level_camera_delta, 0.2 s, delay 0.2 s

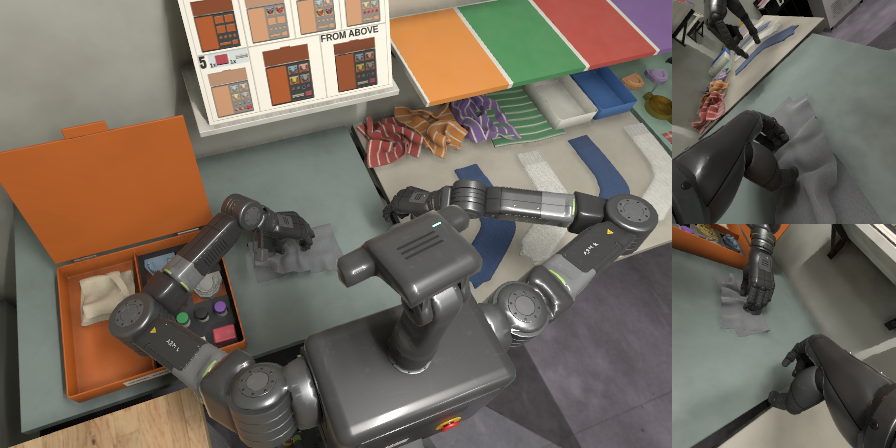R 224 998 602, -6 100 4, -86 -7 50, 28, tips 15 17 125, 15 76 125, 6 43 74, -10 40 66, -21 40 59. L -36 1086 571, 2 100 1, -96 2 -27, 41, tips 15 -18 124, 21 -75 125, 4 -73 125, -12 -73 122, -28 -75 109. Base. Camera 1901, 6 86 51, 100 -7 0

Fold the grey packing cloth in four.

R500500500500500500499t500500500i501499500m500500500r500500499l500500500 L499503499500500500470t502476495i500510498m500505499r500503500l500503500 B500500500
